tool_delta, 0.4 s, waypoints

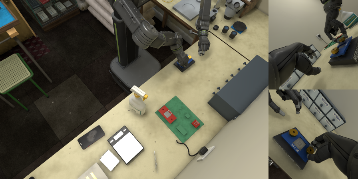R 308 1036 681, -1 100 0, 77 1 -64, 16, tips 13 23 104, 21 53 106, 5 50 104, -9 36 47, -18 35 43. L 439 1024 750, -5 71 -70, 5 71 71, 38, tips 13 -14 105, 20 -65 105, 5 -64 105, -8 -34 55, -18 -33 50. Base. Camera 1903, 0 90 43, 100 0 0

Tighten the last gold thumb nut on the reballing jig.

R503501500500500553485t505519494i497491497m499495498r501499501l501499501 L499501500500500500501t501500500i499500500r500500500l500500499 B500501500
